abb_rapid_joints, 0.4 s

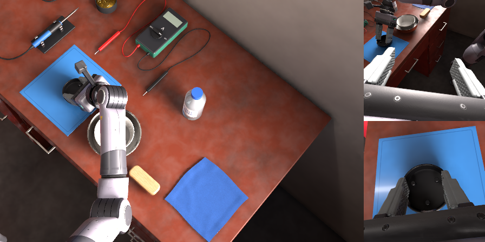R joints 29 18 -4 76 -128 75 -51, 580 -240 42, 45 54 -72, 77 -64 0, 56. L joints 44 29 -26 98 -76 90 -66, 426 88 255, -18 -87 -46, -92 31 -22, 94. Torso joints 379. Camera 40 -418 1238, 34 -9 -94, -6 -100 7
T_ROB_R: MoveAbsJ [28.6,18.0,-3.9,76.0,-127.8,75.4,-51.0], vmax, fine, tool0;
T_ROB_R: g_MoveTo 56.1;
T_ROB_L: MoveAbsJ [44.1,29.2,-25.9,98.0,-75.6,89.8,-65.6], vmax, fine, tool0;
T_ROB_L: g_MoveTo 94.0;
Set_torso [379.5];

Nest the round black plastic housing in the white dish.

T_ROB_R: MoveAbsJ [28.0,20.4,-1.5,84.8,-126.8,82.4,-45.9], vmax, fine, tool0;
T_ROB_R: g_MoveTo 61.9;
